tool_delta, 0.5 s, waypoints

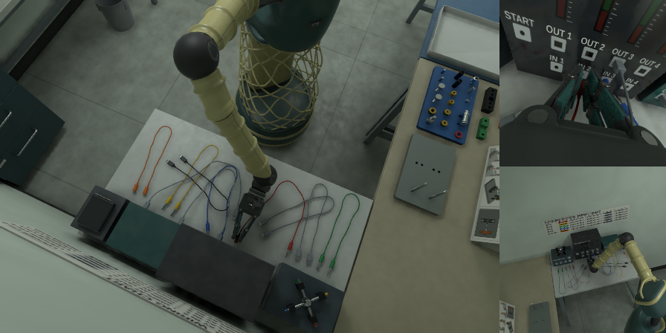R -16 1112 125, -40 29 -87, -91 0 42, 12. Base. Camera 1175, 2 95 32, 100 -2 0

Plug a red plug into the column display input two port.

R505500515500500500495 B500500500
